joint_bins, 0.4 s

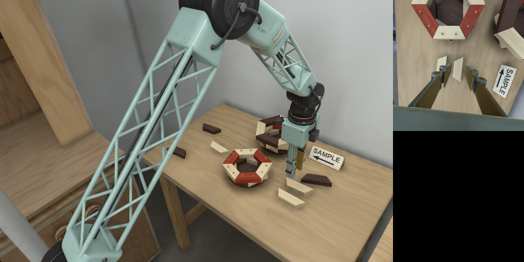R joints 8 41 101 2 38 -101, 805 -98 107, 0 2 -100, 100 3 0, 48. Torso joints 155. Base. Camera 44 -459 927, 52 62 -60, 70 -71 -13

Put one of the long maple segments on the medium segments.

133 136 129 129 119 117 69 128 128 128 128
